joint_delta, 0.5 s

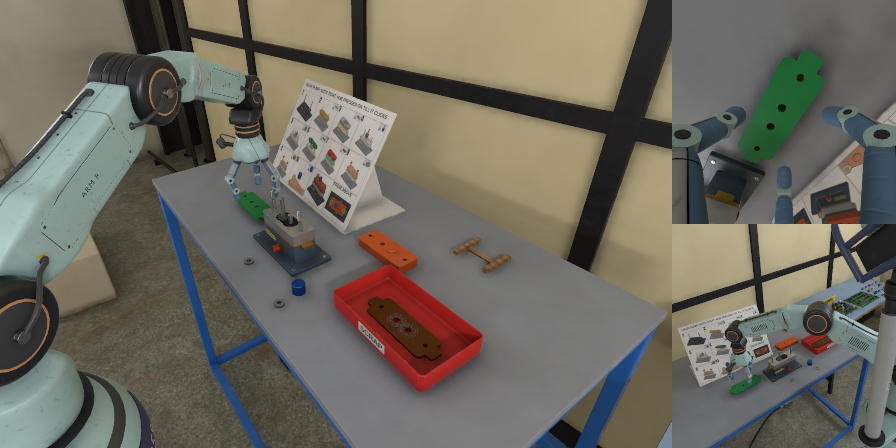R joints -47 54 55 -4 68 41, 446 487 61, -1 0 -100, 99 13 -1, 88, tips 0 -52 147, 45 26 147, -45 26 147. Torso joints 307. Base. Camera 201 -495 568, 36 76 -53, 89 -45 -4

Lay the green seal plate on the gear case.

R503528511499460500501t500500500i501500500m500500500 B500500500
